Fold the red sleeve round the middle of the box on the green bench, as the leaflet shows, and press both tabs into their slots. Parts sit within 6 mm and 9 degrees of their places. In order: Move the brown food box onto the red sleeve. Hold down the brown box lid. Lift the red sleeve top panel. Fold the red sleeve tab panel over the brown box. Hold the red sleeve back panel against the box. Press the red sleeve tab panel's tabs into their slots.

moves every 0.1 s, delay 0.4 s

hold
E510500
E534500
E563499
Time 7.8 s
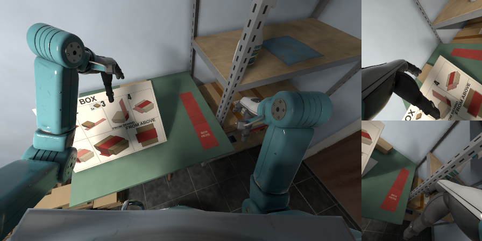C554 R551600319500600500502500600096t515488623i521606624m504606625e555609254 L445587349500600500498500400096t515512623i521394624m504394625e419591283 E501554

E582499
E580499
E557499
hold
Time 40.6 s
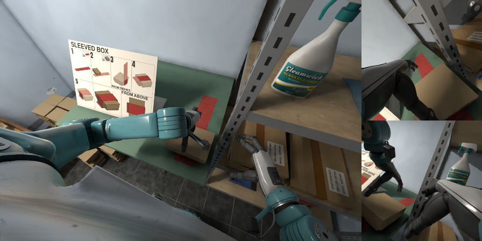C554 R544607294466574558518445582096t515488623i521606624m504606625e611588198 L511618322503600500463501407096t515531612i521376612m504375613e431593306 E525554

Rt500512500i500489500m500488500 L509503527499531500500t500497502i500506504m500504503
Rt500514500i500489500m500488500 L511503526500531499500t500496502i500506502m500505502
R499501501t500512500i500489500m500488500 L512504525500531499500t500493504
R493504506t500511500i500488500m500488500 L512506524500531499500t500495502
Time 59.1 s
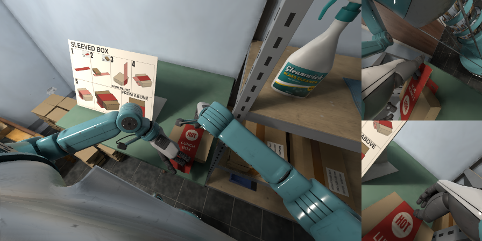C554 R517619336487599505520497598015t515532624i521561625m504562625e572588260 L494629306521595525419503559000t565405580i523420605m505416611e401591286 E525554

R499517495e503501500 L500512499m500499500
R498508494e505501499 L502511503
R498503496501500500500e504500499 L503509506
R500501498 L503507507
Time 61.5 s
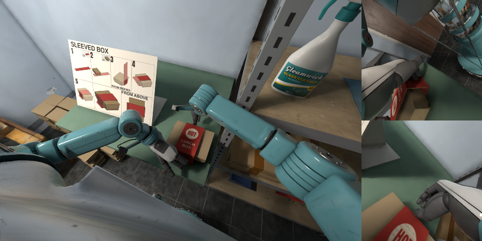C554 R517629343494599486522515596014t515532625i521561625m504562625e565573272 L493636306521595524419502559000t565405580i523420605m505416611e401592284 E525554

hold
L500501500m500499500
L500502501
L500503501
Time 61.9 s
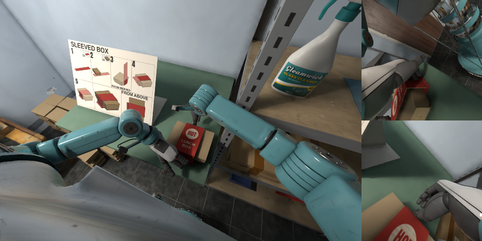C554 R517629343494599486522515596015t515532625i521561625m504562625e565573272 L493636307521595524419502559000t565405580i523420605m505416611e401592284 E525554

L500503500
L499503500
L499503501m500500501
L500503502m500501501
Rt499499499
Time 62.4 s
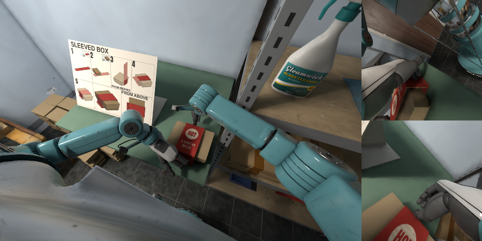C554 R517629343494599486522515596015t515532624i521561625m504562625e565573272 L493637307521595525419503559000t565405580i523420605m505415611e401592284 E525554

L501502502
L501502502
R501500500e503495502 L501503502
Rt500499501e504492503 L501503502
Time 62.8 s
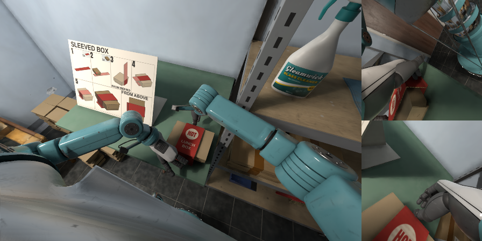C554 R517629343494599486522515596015t515532624i521561625m504562625e565573272 L493638307521595524419503559000t565405580i523420605m505415611e401592284 E525554

R501499500 L501502502
R501499501e502495502 L501502501m500500499
R501500501e502495502
hold
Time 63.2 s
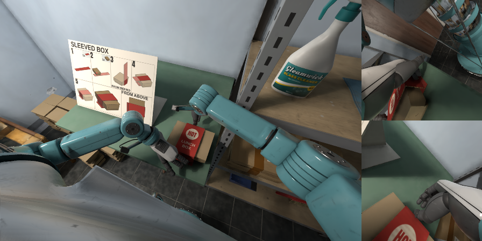C554 R518629343494599486522515596015t515532623i521561625m504562625e565573273 L494639308521595524420503559000t565405580i523420605m505416612e402593284 E525554

Rt501501500
L500500500
hold
hold
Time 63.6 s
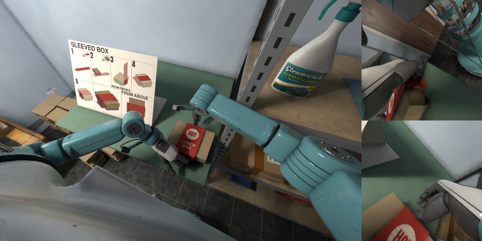C554 R518629344494599486522515596015t514531624i521561625m504562625e566570274 L494640308521595525419502559000t565405580i523420605m505416611e402593284 E525554

hold
L500499499
L500498499
L500498500
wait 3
R501500501 L499500498
